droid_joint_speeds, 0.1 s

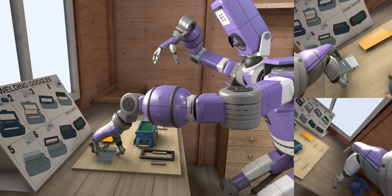R joints 145 55 -65 113 -94 104 -124, 479 -200 304, 0 0 -100, 100 0 0, 96, tips 15 -12 123, 21 106 124, 4 106 125, -13 107 122. L joints 118 49 -89 75 74 -50 32, 685 272 12, 0 -9 -100, -100 3 0, 37, tips 15 -11 112, 15 -83 114, 6 -44 74, -10 -41 66. Torso joints 309. Camera 502 907 365, 7 -97 -23, -100 -7 0

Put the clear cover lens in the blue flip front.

[0.00, 0.00, 0.00, 0.00, 0.00, 0.00, 0.00, 0.00, 0.000, 0.000, 0.000, 0.000, 0.000, 0.000, 0.000, 0.000, 0.000, 0.000, 0.000, 0.000, 0.00, 0.00, 0.00, 0.00, 0.00, 0.00, 0.00, 0.67, 0.011, -0.051, -0.050, 0.010, 0.050, -0.060, 0.000, 0.000, 0.000, 0.000, 0.000, 0.000, 0.000]
